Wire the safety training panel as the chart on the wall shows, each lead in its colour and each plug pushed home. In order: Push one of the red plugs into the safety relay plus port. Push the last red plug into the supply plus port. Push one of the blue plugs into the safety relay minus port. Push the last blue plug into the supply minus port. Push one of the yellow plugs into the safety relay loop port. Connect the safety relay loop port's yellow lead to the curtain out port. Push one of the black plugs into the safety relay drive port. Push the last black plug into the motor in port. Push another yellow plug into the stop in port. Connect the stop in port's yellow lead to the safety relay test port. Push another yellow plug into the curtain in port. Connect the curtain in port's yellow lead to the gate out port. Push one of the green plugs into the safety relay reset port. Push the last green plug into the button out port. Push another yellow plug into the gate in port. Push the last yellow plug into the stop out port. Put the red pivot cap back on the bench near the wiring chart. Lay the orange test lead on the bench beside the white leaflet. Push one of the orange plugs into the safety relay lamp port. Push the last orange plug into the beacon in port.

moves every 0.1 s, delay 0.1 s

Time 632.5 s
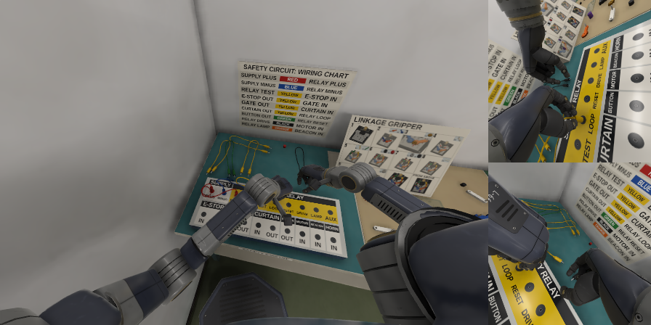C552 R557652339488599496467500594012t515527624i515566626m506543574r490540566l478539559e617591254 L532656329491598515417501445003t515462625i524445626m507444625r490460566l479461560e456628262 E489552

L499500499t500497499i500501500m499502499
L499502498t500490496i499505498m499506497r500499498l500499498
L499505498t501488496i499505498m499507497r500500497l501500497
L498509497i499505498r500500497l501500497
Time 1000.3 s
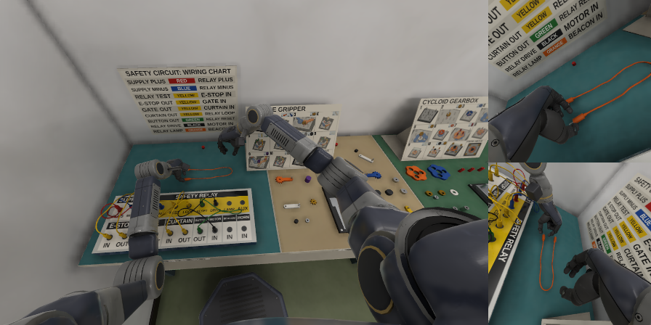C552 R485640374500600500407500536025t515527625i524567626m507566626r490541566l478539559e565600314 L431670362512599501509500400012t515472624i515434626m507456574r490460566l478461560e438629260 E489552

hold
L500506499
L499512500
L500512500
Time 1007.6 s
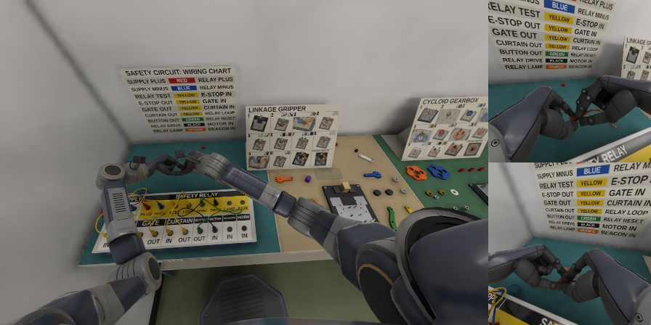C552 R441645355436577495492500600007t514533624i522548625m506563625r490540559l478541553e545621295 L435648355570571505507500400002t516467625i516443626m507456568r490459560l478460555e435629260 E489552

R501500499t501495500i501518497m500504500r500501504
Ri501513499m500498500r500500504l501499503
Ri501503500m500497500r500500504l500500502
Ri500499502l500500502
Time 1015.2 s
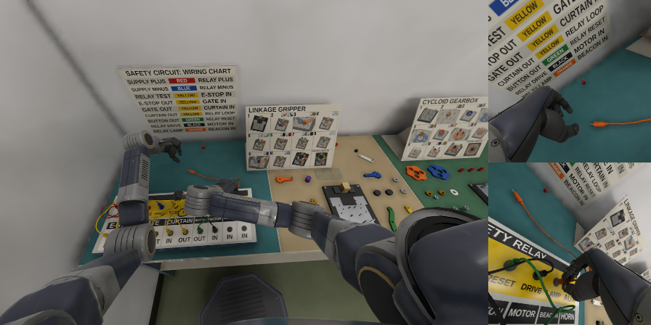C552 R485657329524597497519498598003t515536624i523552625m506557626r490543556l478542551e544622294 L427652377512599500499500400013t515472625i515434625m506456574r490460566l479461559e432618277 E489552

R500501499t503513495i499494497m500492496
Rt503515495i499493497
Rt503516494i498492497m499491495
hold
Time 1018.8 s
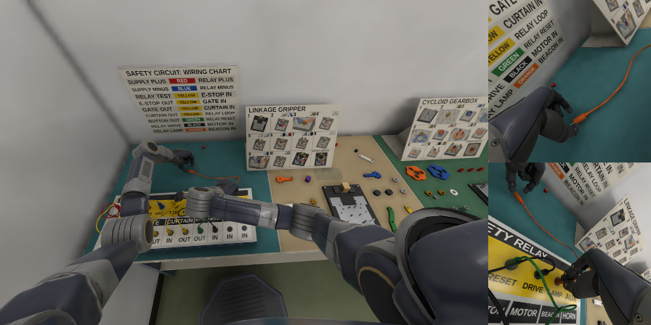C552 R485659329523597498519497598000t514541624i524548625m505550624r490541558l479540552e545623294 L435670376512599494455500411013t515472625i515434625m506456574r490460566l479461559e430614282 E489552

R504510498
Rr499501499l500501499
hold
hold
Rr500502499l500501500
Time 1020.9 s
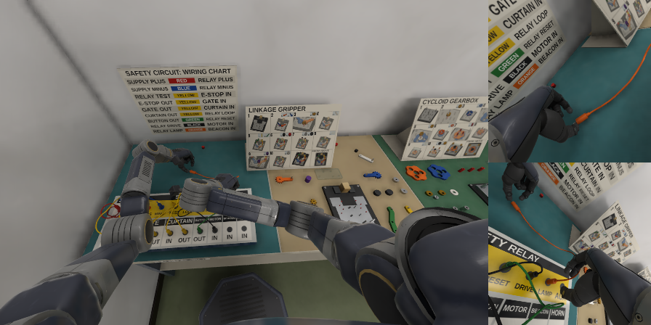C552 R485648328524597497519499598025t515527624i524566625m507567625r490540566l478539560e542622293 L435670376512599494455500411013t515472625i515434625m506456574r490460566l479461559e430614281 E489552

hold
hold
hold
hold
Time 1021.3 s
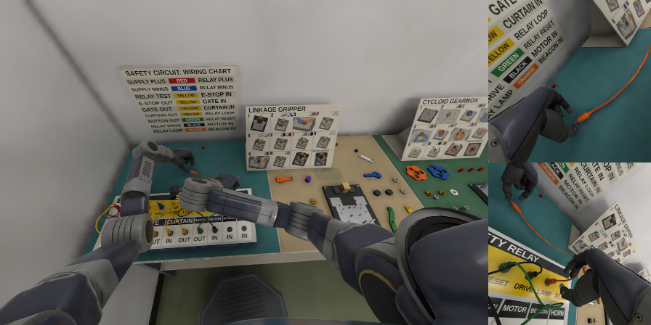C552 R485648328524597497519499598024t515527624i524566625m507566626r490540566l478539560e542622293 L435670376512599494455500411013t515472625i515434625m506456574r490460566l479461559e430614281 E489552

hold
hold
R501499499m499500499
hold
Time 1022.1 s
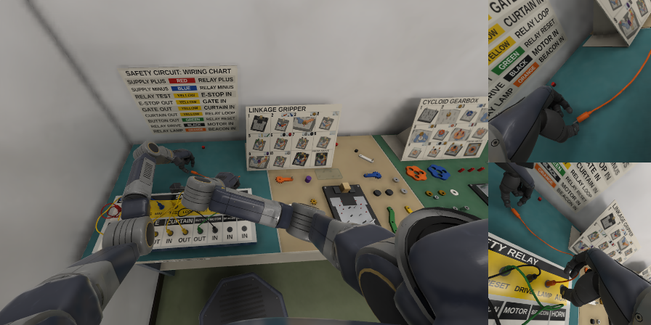C552 R485646328516599498520498598024t515527624i524566625m506566625r490540566l478539560e544623292 L436671374512599494459500409013t515472625i515434625m506456574r490460566l479461559e432616279 E489552

R493485512504501517500 L502507499
R489486516504502517500m501500500 L501509499
R487486519504502517500 L500507499t500493499i500503500
R485486521504501517500 L500505499t500493499
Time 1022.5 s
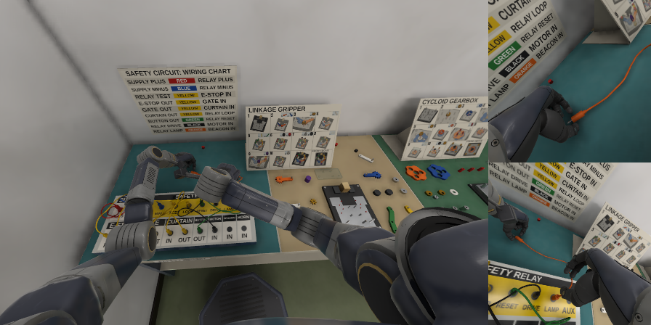C552 R480639335490599504523498597024t515527624i524566625m506566625r490540566l478539560e547625290 L437674374512599495461500408013t515473625i515434625m506456574r490460566l479461559e432617278 E489552

R485487521504501517500 Li500504500
R486489520504501517500 Lt499494499i500504500
R488492518504501517500
R491494515504502517500e508505492 Lt499495500i500504501
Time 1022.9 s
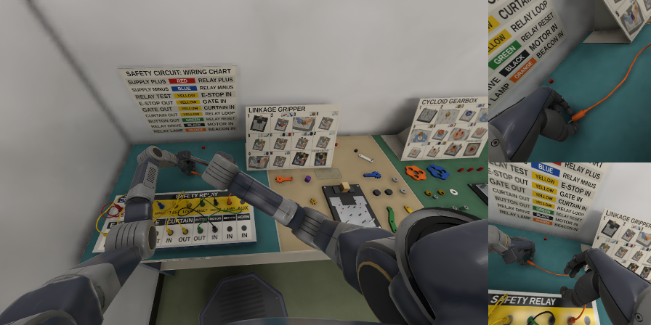C552 R472633345465593510525499597024t515527624i524566625m507566625r490540566l478539560e548625290 L436675375512599495461500408008t516470625i515438625m506456574r490460566l479461559e432617279 E489552

R494497511504502517500 Lt499495500i500504501
R497500505504501517500 Lt499494500i501505500
R500500502504501513500 Lt499492499i501508499
R501500500502501506500 Lt499495499
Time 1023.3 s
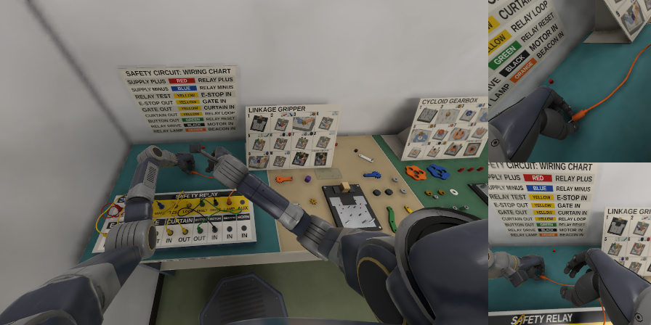C552 R468631350441579517527500596024t515527624i524566625m507566625r490540566l478539560e552630281 L436674375512599495461500408004t516468625i516443626m506456574r490460566l479461559e432617279 E489552

R500500500 Lt500492498i501507498m500500499r500500499
Lt501488496i502510496m500500497r500500497l500500497
L501500497l501500497
L501492497500500499500m500500497r500500497
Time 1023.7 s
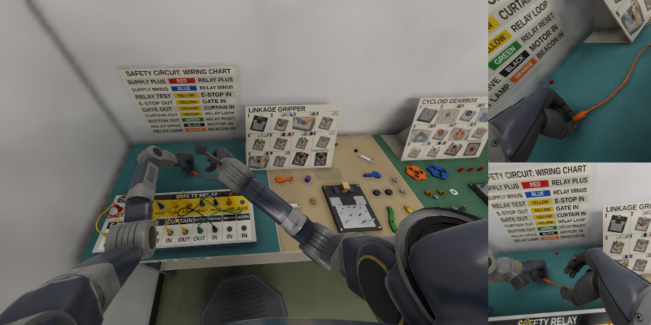C552 R468631350439577518528500596024t515527624i524566625m507566625r490540566l478539560e552630280 L436674375512599495461500408002t515467625i516445626m506456572r490460564l479461558e432617279 E489552

L502479497499499495500m500500497r500500497l501499497
L505467495497498489500t501492498i501507498m500500497
L509464492495498485500t501493498i501506498m500500497r500500497
L512465490494497484500t501492498i501507498m500500497r500499498l500499499
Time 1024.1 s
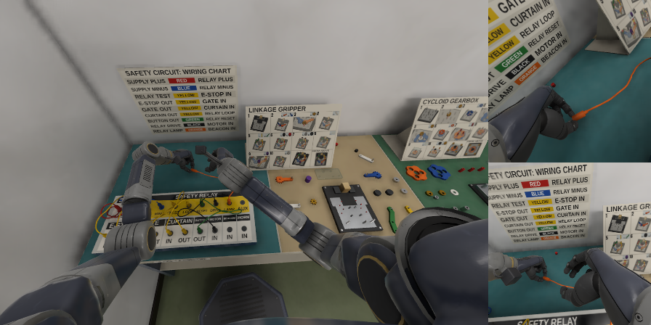C552 R468631350439577518528500596024t515527624i524566625m507566625r490540566l478539560e553630279 L438666373521598493463501407002t515466625i516444626m506456569r490460561l479460555e431617278 E489552

L516470487494497484500t501491498i501509497m500500497l500499499
L520476484494497483500t501490497i501510497m500500497r499499499l500499499
L524481483494498483500t501489497i501510496r499499498l500499498
L526486481494498483500m500499498
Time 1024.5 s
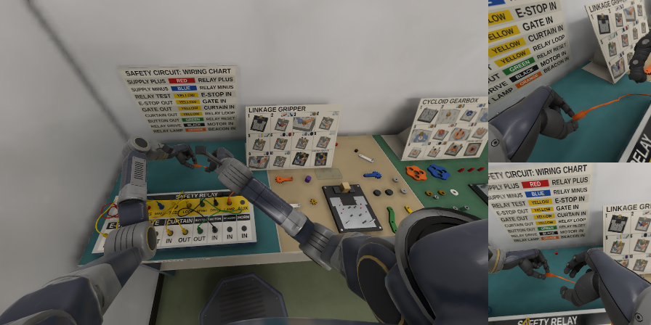C552 R468631350439577518528500596024t515527624i524566625m507566625r490540566l478539560e553630279 L446653367544588486467501405002t515467625i516444626m506456566r490459559l479459553e432618277 E489552

L526492480494497484500m500499498r500499498
L526497481494497485500t501490497i501509497r500499499l500500499
L519499486496498489500t501493498i501506498m500501500
L509499493498500495500t501494498m500501502r500500501l500501501
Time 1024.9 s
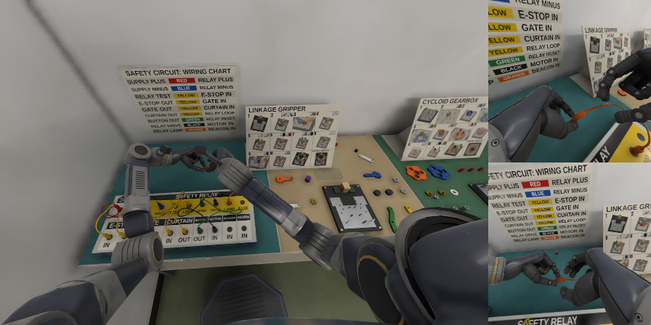C552 R468631350439577518528500596024t515527624i524566625m507566625r490540566l478539560e553630280 L459648358567572481472500404002t515466625i516444626m506455563r490458557l478458552e437624270 E489552

Lm500501503r500500502l501501502
Lm500500503r500500503l501501503
Li501505499r500500502
hold
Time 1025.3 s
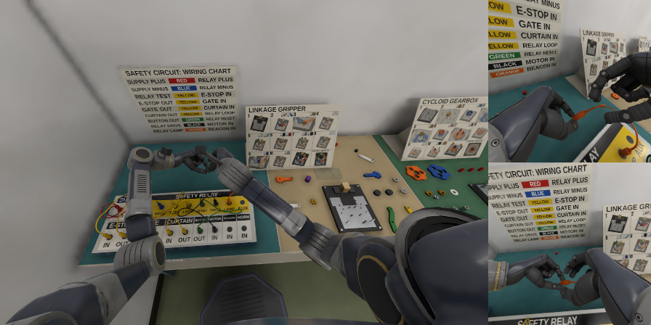C552 R468631350439577518528500596024t515527624i524566625m507566625r490540566l478539560e553630279 L460648357568570480472500404002t516467625i516443626m506456567r490458559l479460554e437624270 E489552

hold
L500499498
hold
hold
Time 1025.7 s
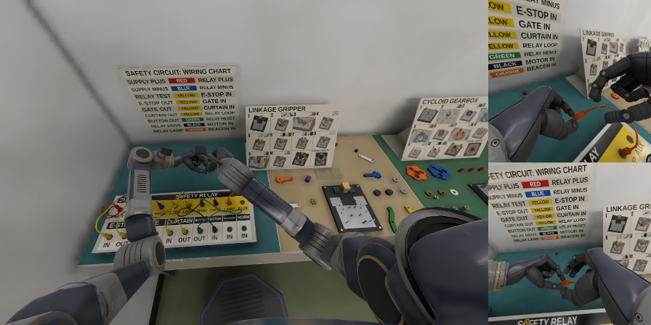C552 R468631350439577518528500596024t515527624i524566625m507566625r490540566l478539560e553630279 L460648357568570480472500404002t516467625i516443626m506456567r490458560l479460554e437624270 E489552

L500500499
hold
hold
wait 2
R504504504501500502500
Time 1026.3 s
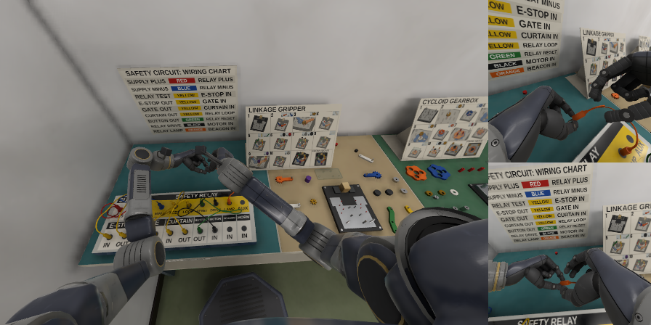C552 R468631350439577518528500596024t515527624i524566625m507566625r490540566l478539560e553630279 L460648357568570480472500404002t516467625i516443626m506456567r490458560l479460554e437624270 E489552

R506509509501499503500
R505513509501499503500
R503515506
R499517503500500501500
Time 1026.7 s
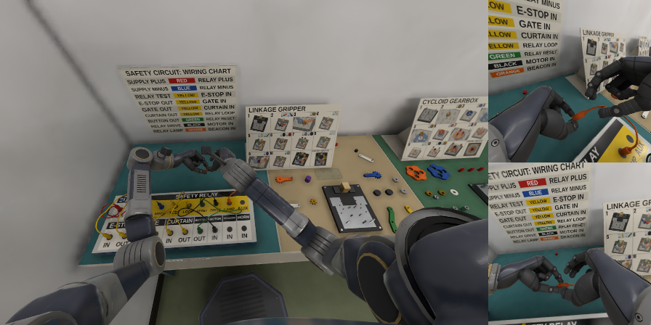C552 R470635353436575518527500596024t515527624i524566625m507566625r490540566l478539560e554631276 L460648357568570480472500404002t516467625i516443626m506456567r490458560l479460554e437624270 E489552

R495517501500500501500
R494516500
R495513500t500503500i500497500m500497500
R496507500t500504500
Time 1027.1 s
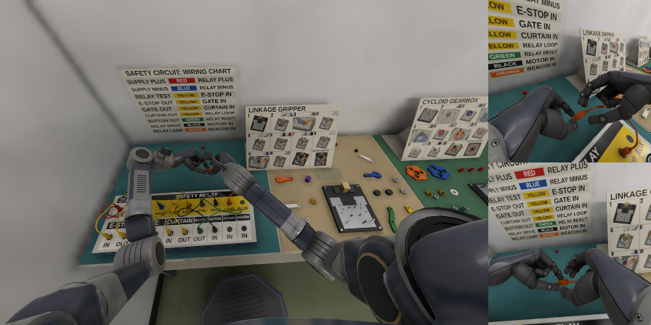C552 R468643354435574518527500596024t515527624i524566625m507566625r490540566l478539560e554632274 L460648357568570480472500404002t516467625i516443626m506456567r490458560l479460554e437624270 E489552

R498503500t500504500i500496500m500496500 Lt502494499i501507498m500501501
Rt500504500i500496500m500496500
Rt500504500i500496500
Rt500504500i500496500m500496500
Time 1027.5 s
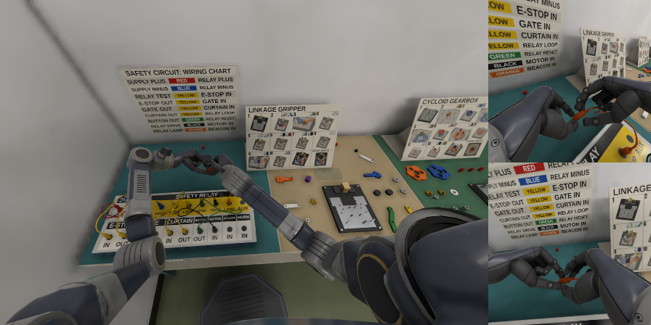C552 R467645355435574518527500596014t515532624i524561625m507561625r490540566l478539560e553632274 L460648357568570480472500404002t516467625i516443626m506457568r490458560l479460554e437624270 E489552

Rt500504500i500496500m500496500
Rt500504500i500496500
Rt500502500i500496500m500501500
Rt500499500i500496500
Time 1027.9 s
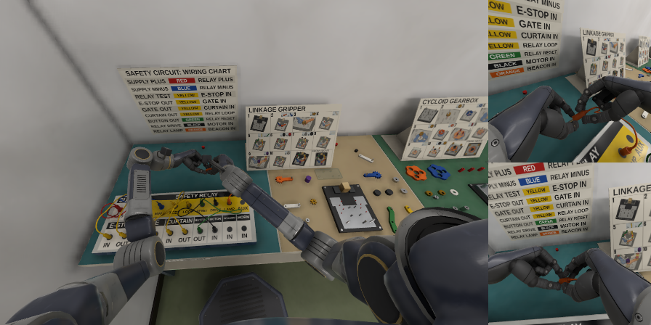C552 R467645355435574518527500596007t515535624i524557625m507558625r490540566l478539560e553632274 L460648357568570480472500404002t516467625i516444626m506457568r490458560l479460554e437624270 E489552

Rt500501500i499498500m500499500
Rt501507498i499498499m499496499r500500499l501500499
Rt501511497i498497498m499494498r500500497l501500497
Rt501513496i499495498m499494498
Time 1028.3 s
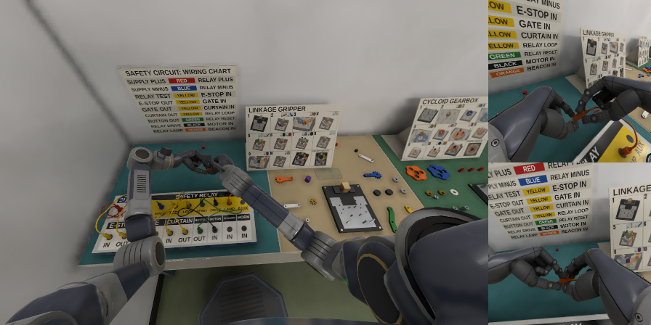C552 R467645355435574518527500596006t515536624i524555625m506558625r490540565l479539559e553632274 L460648357568570480472500404002t516467625i516444626m506457568r490458560l479460554e437624270 E489552

Rr500500497l501500497
Rt501512496r500500497l500500498 Lt500496499i500503499
Rm500494497l500500498 Lt500499500i500501500
Rm500493497r500500497l500500498 Lt500502500i500499500
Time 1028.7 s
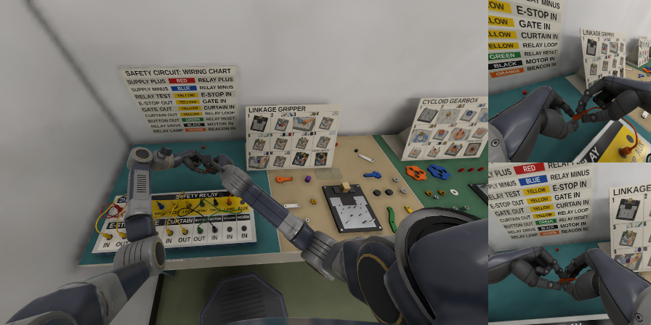C552 R467645355435574518527500596004t515538624i524554625m506559626r490540562l479539556e553632274 L460648357568570480472500404002t516467625i516443626m506457568r490458560l479460554e437624270 E489552

Lt500503500i500498500
Rr500501497l500501498 Lt500504500i500496500
Lt500506499i499492499m500500501r500500501l500500501
Lt499503499i499492499m500500502r500501503l500500502
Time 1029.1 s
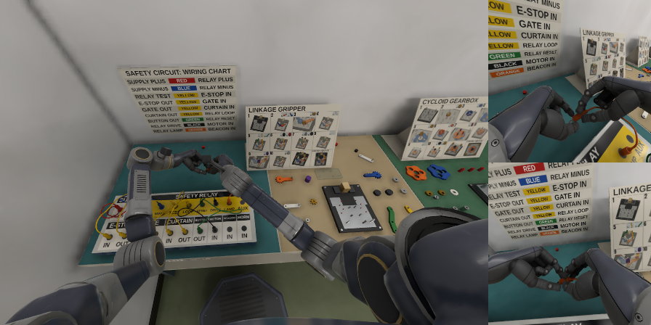C552 R467645355435574518527500596003t515538624i524554625m506558625r490540559l479540554e553632274 L460648357568570480472500404006t516470625i516441626m506457568r490458560l479460554e437624270 E489552

Rt501512496i499495498r500501498l500501498 Li499495499m500501503r500501504
Lt499499500m500501503r500502503l500500502
Rt501513496r500501499 Lm500500502r500500502l500500502
Ri498495498r499502499 L499498499m500500502r500500502
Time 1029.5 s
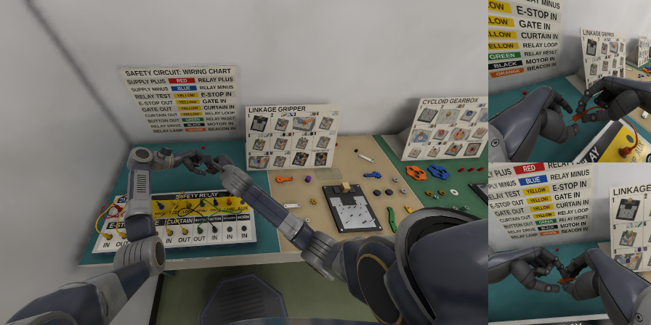C552 R467645355435574518527500596003t515538624i524554625m506559626r490541556l478541551e553632274 L460648357568570480472500404012t515473624i515434625m506457572r490460564l478460557e437624270 E489552

Rt501513495m500492496 L497495500
R502497497500499498500t501514495 L493491501m500499502l500501501
R506493492500496494500i499494498 L489487502
R509491485501494489500 L488485503501500502500
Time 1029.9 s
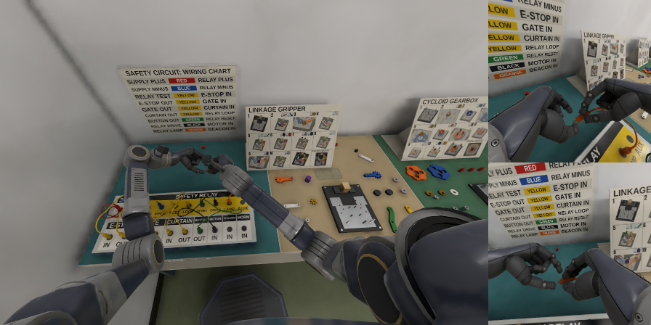C552 R468644354437575517526499597003t515538624i523554625m506559625r490543556l478541551e553632274 L458645358568570480472500404012t515472625i515434625m506457573r490460566l478460559e436623271 E489552

R510492477501492486500 L491485502503500508500l501500501e493497503
R511493470500491485500 L492483501504500514500
R512493465500491484500t502516494i498494498m500490496e504501495 L490478502504500515500
R513495462500491484500e503501493 L489476502505500515500
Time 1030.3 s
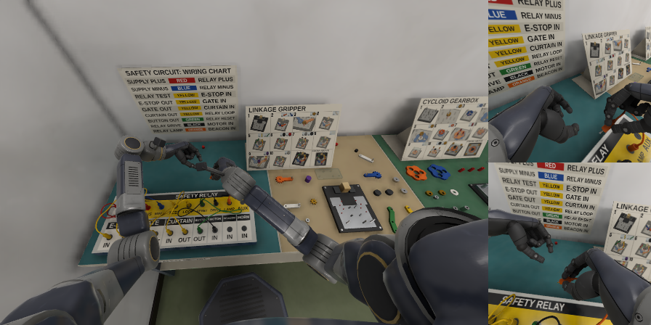C552 R473641343452587511513494599002t515538624i524553625m506559625r490543556l478541551e554632272 L453639359557580483472500404012t515472625i515434625m507456574r490460566l479461559e434622272 E489552

R513497460500491484500e501503489 L492481502505500515500
R512497459500491484500e500503488 L496489501503500512500
R512498459500491484500e500502489 L499495499
R511500461500491484500e499502490
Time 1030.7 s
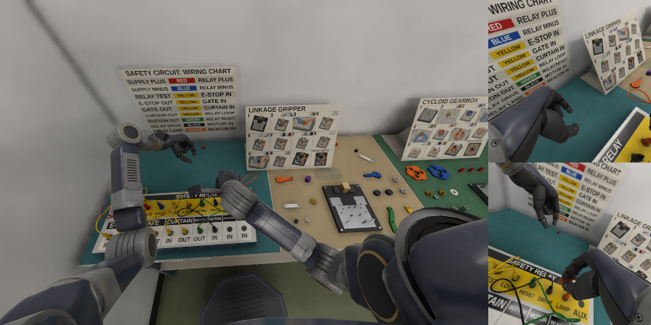C552 R480640323476597506495492600002t515538624i524553625m506559626r490543556l478541551e555634266 L449632361541591488472500404012t515472625i515434625m507456574r490460566l479460560e432620274 E489552

R510502464500491484500e499502494
R509503467500491484500e499501498
R508505471500491484500e499500502
R506507476501491484500e499499507
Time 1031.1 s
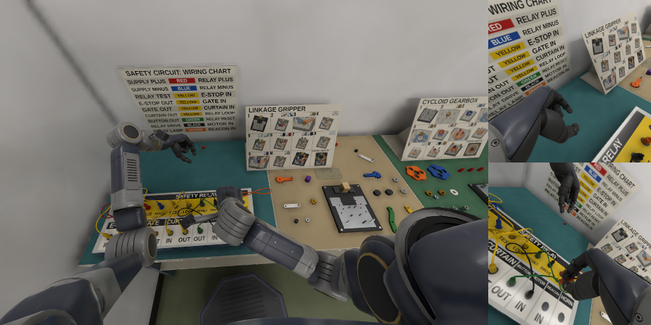C552 R484641310496600505482494598002t515539624i524553625m506559626r490543556l478541551e554634263 L449632361541590488472500404012t515472625i515434625m507456574r490460566l479460560e432620274 E489552

R504510482501491484500
R503515487500492487500t501514495m499491496
R503522491499495491500t501512496i499495498m499492497
R502524493499497495500t501511496i499496498
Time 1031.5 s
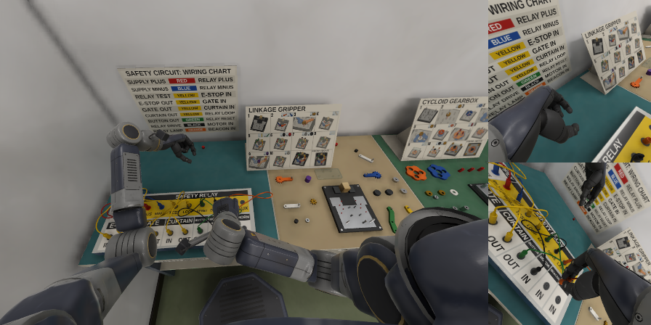C552 R487648303518598507469499595002t515538624i524553625m506559626r490543556l478541551e554634262 L449632361541590488472500404012t515472625i515434625m507456574r490460566l479460560e432620274 E489552

R501520496
R501514498
hold
R500501499
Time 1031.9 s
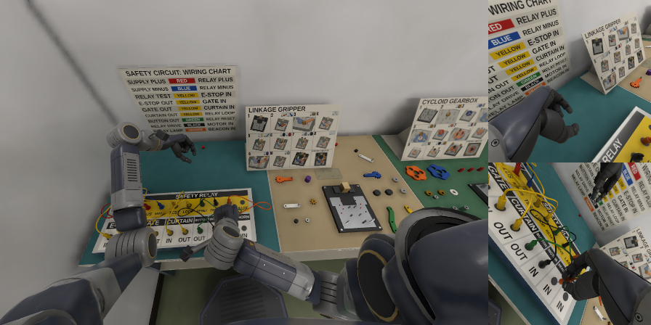C552 R487655302520598506467501595003t515538624i524553625m505558626r490543556l478541551e554635251 L449632361541590488472500404012t515472625i515434625m507456574r490460566l479460560e432620275 E489552

hold
R501500499501500500500
hold
hold
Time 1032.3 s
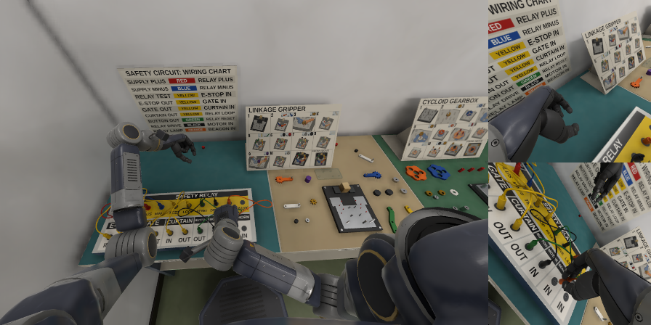C552 R487655302520598507467500595003t515538624i524553625m505558626r490543556l478541551e554635250 L449632361541590488472500404012t515472625i515434625m507456574r490460566l479460560e432620274 E489552

hold
R498502497503500502500
R496504494505500503500e494497459
R499503495504500502500t501512496e495496467
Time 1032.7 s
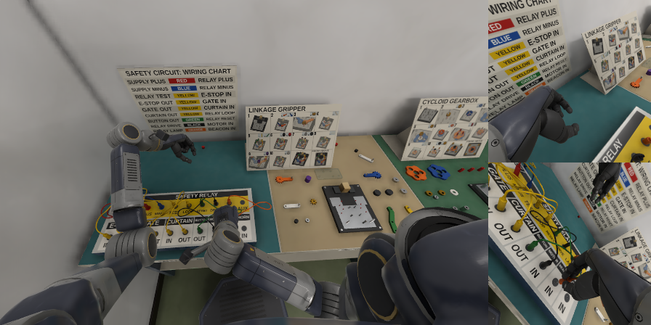C552 R486656301518598510467496594003t515538624i524553625m505558626r490543556l478541551e553634241 L449632361541590488472500404012t515472625i515434625m507456574r490460566l479460560e432620274 E489552

R502502500e498497485
R502503502e499498494
R503504503
R502503501
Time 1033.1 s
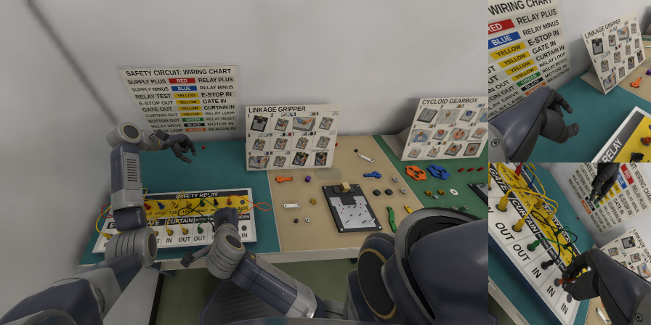C552 R486657302517598512467494594003t515538624i524553625m505558626r490543556l478541551e553633237 L449632361541590488472500404012t515472625i515434625m507456574r490460566l479460560e432620275 E489552

hold
R500501498
R500501498
R500501498
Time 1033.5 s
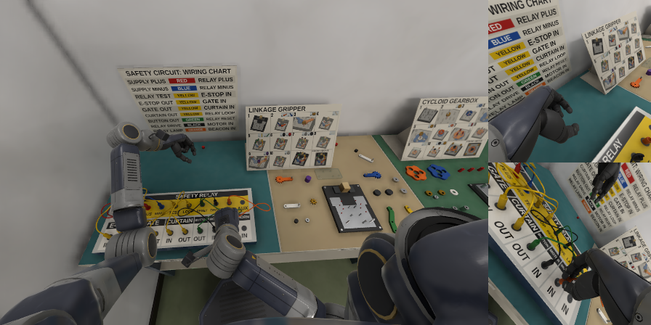C552 R486658302517598512468494594002t515538624i524553625m505558626r490543556l478541551e553633235 L449632361541590488472500404012t515472625i515434625m507456574r490460566l479460560e432620275 E489552

hold
hold
R501503499t501515495i498494498m500491496
R501506498
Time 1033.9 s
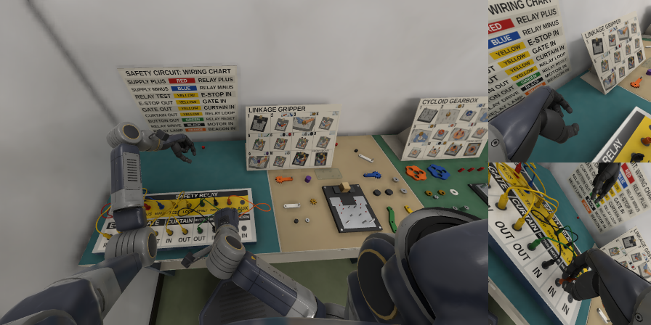C552 R486658302517598512468494594002t515538624i524553625m505558626r490543556l478541551e553633235 L449632361541590488472500404012t515472625i515434625m507456574r490460566l479460560e432620275 E489552

R501507498
R501507498t501514495
R501506498
Rt500510497i499496499m500494498
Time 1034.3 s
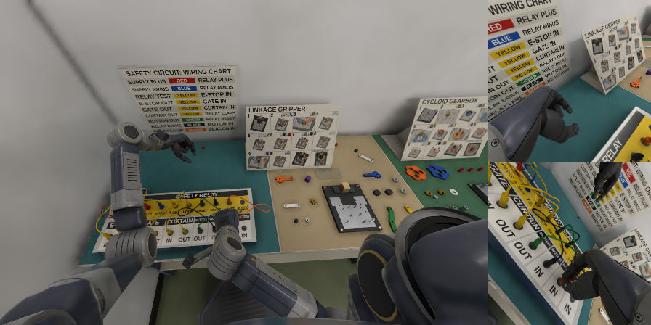C552 R486660302517598513468493594002t515539624i523553625m505558625r490543556l478541551e553632233 L449632361541590488472500404012t515472625i515434625m507456574r490460566l479460560e432620275 E489552

R501502499t500503499i500499499m500498499
R501498500t500499500i500501500m500501500
R502494500t500498500i500502500m500502500
R503490500t500497500i500503500m500503500
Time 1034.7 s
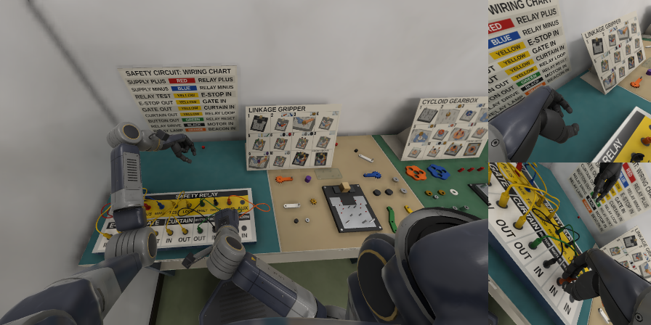C552 R486659302517598512468494594005t515537624i524554625m505560626r490543556l478541551e553633234 L449632361541590488472500404012t515472625i515434625m507456574r490460566l479460560e432620275 E489552

R502492500t500497500i500504500m500503500
Rm500502500
R501499499t500498500i500503500m500499500r500499501l500499501
Rt500505500i500497500m501494499r500497510l501498509
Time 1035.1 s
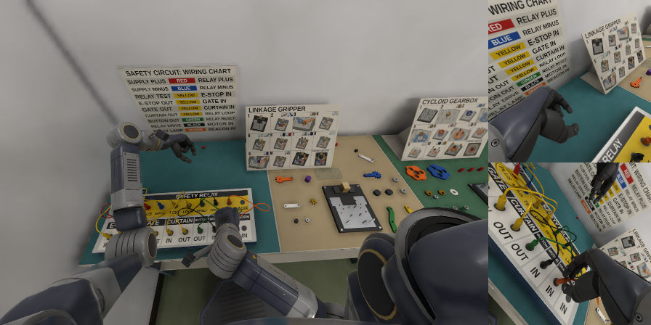C552 R487657302517598512468494594012t515534624i524558625m505563626r490543556l478541551e553633235 L449632361541590488472500404012t515472625i515434625m507456574r490460566l479460560e432620275 E489552

hold
Rm501494499
Rt500505500i500496500m500495500
Rt500504500i500496500m500495500
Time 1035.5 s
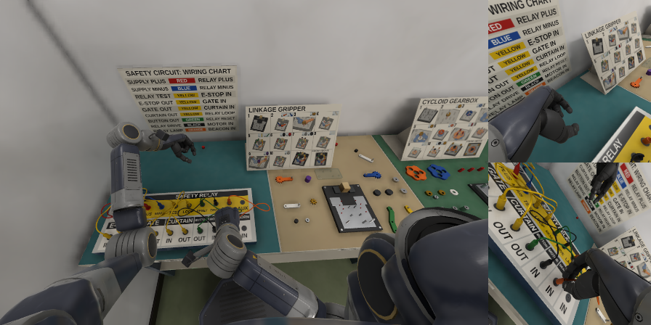C552 R487657302517598512468494594002t515539625i524555625m506556625r490540566l479539560e553633235 L449632361541590488472500404012t515472625i515434625m507456574r490460566l479460560e432620275 E489552

Rt501500500i500496500m500501500
Rt501505499i499498500m500497499
Rt501511497i499496499m500495498r500501498l500500498
Rt501512496i499496498m499494498r500500497
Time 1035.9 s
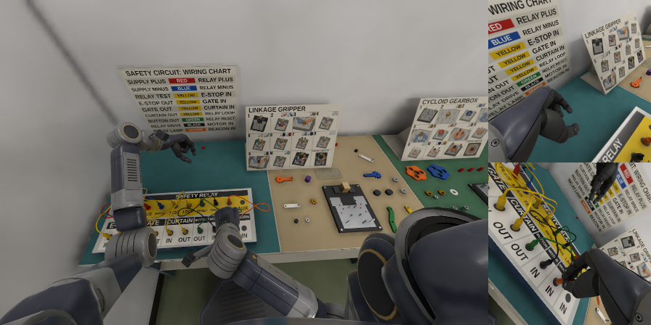C552 R487656302517598512468494594000t515540625i524553626m506555626r490540566l479539560e553633235 L449632361541590488472500404012t515472625i515434625m507456574r490460566l479460560e432620275 E489552

R501501499t501512496i499495498m499493497l501500497
R501503499t501512496r500500497
R501506499t500509497r500500497l501501497
R501509498t501510496
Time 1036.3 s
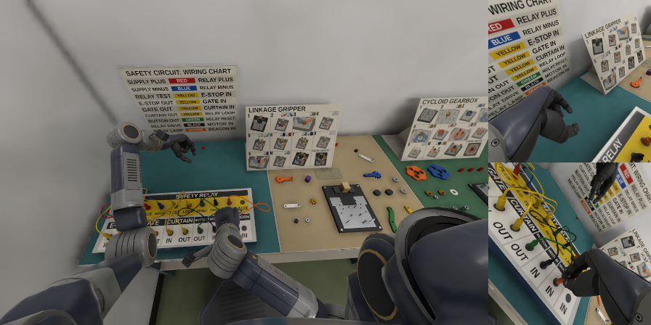C552 R487657302516598513468493594000t515544624i524554626m506551624r490540562l479539557e553633235 L449632361541590488472500404012t515472625i515434625m507456574r490460566l479460560e432620275 E489552

R502512498t501511496i498493497m500496498r500501497l500500498
R503514499l500500498
R502514499r500501497l500500498
R502513499t502512496l500501498
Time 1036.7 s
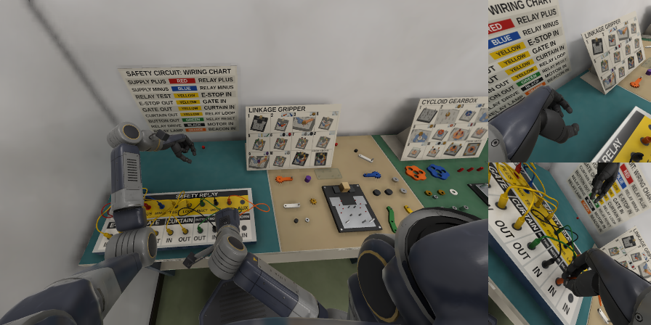C552 R487659302516598514467492594000t514544624i524553625m506550623r490541558l479540553e553632233 L449632361541590488472500404012t515472625i515434625m507456574r490460566l479460560e432620275 E489552

Rt502509497i498495498m500499500r500501498l500501498
R502512499t502506498i499496499m500500501r500501500l500501499
Rr500501501l501500501
hold
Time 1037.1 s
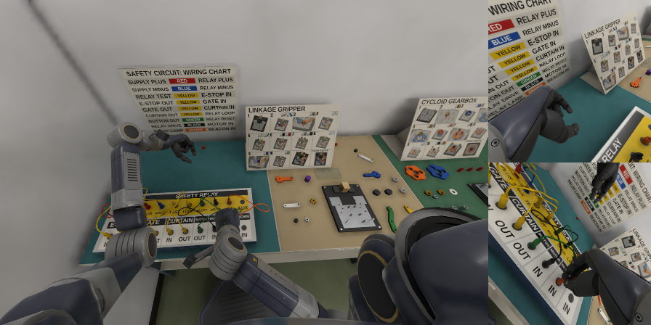C552 R487659303516598514467492594000t514544624i524553625m505550623r490542557l478541552e553632233 L449632361541590488472500404012t515472625i515434625m507456574r490460566l479460560e432620276 E489552

Rr500500502l501499502
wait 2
R502505500r500500501 L492498496501494504500t500505500i500496500
R501499501t501501499i499501499m501505501r500500502l500500501 L482497491501488507500t500511500i500490500
R501498501t501491500i501508500m501511501r500500503l500499504 L473495486500488507500
